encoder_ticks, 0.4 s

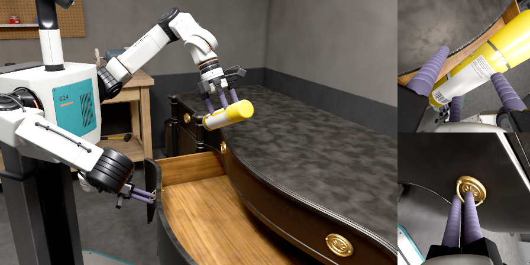R joints 74 -2 41 126 -56 126 -11, 347 115 756, 80 44 -42, 36 21 91, 10. L joints 138 33 57 102 89 70 -112, 664 92 1139, 45 -13 -88, 37 -88 31, 80. Torso joints 709. Camera 990 -898 1476, -37 86 -35, 92 40 0
2893,2029,2519,3481,1416,3482,1927,10,3620,2423,2693,3210,3055,2847,772,80,709

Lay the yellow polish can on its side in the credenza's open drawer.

2893,2030,2514,3485,1411,3491,1928,0,3522,2323,2705,3157,3098,2866,739,70,709
